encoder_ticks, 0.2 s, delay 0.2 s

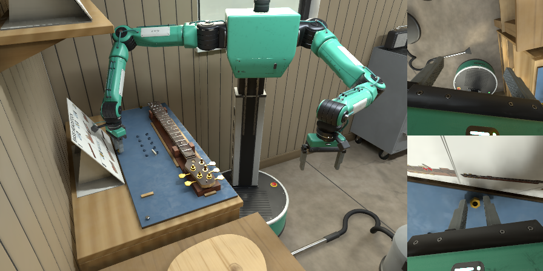R joints 80 94 -123 91 90 -48 42, 332 -690 33, 0 0 -100, -72 -70 0, 29. L joints 68 21 -66 72 66 -98 45, 702 130 197, 0 0 -100, 0 -100 0, 110. Torso joints 791. Base. Camera 1524 -257 833, -85 -1 -52, 0 100 -2
2962,3119,654,3081,3074,1507,2528,29,2821,2291,1298,2870,2793,937,2559,110,791,0,0,2048

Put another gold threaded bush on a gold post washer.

2961,3120,653,3083,3069,1511,2531,0,2821,2290,1298,2869,2793,937,2559,110,791,0,0,2048
